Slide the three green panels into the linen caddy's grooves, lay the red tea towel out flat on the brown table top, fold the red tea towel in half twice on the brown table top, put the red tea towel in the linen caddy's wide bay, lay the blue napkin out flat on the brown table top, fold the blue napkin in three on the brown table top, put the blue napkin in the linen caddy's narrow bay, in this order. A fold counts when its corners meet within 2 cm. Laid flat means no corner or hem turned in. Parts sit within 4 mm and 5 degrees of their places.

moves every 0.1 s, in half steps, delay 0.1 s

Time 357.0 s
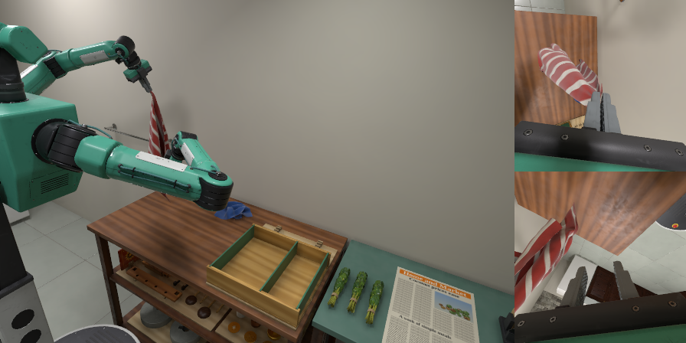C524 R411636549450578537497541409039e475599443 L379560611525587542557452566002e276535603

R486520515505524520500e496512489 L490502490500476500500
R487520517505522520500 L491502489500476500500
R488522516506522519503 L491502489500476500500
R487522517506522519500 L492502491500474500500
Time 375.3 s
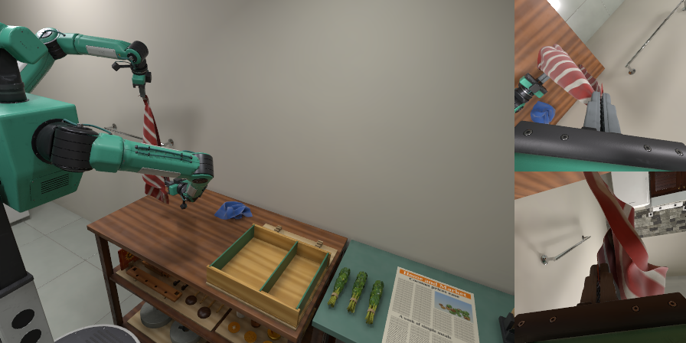C524 R392676605424509564436500423002e454608504 L374564602486587547490452587002e290512588

hold
hold
hold
hold
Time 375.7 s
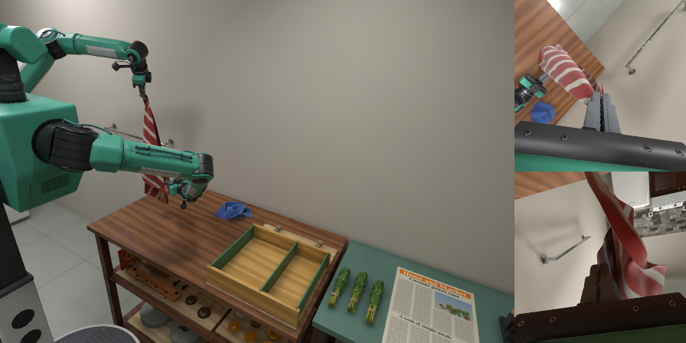C524 R392676605424509564436500423002e454608504 L374564602486587547490452587002e290512588

hold
hold
hold
hold
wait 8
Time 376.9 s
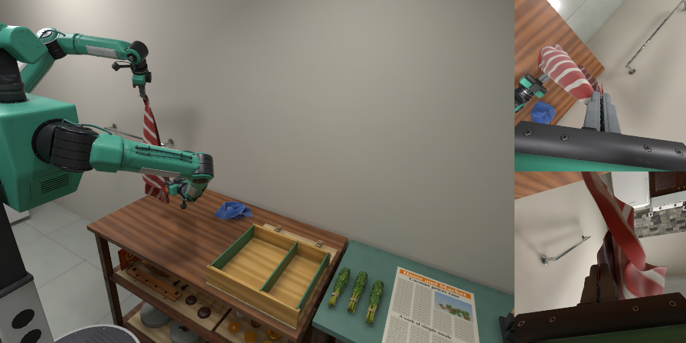C524 R392676605424509564436500423002e454608504 L374564602486587547490452587002e290512588

hold
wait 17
R501496497500502500500 L495498498
R502494496499504498500 L494496501
R507490492499506498500 L490494503500502500500
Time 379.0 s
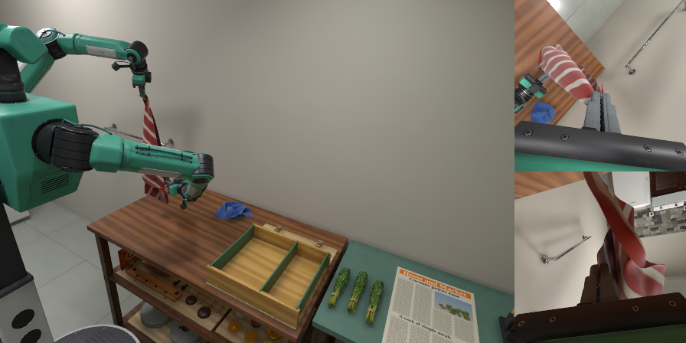C524 R392676605424509565435499424002e455608504 L374564602486587547490452587002e289512588

R513486490499508498500 L487494505500504500500
R520484486496510498500 L483494507499506498500
R522478485495512496500 L483494510499506498500
R530474483494516497500 L478494515497506499500
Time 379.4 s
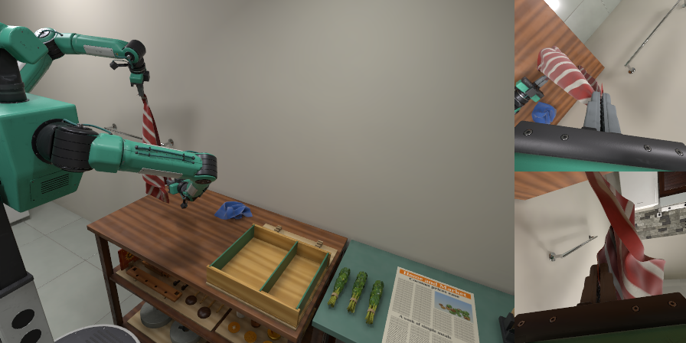C524 R396673603429511569430499428002e458606499 L372563604488588547492452588002e286512589

R533470481494520497500 L475496517497508499500
R537468479494522497500 L473496518497510499500
R538464478493522495500 L474496519499510498500
R538462478493524495500 L474498519499510498500
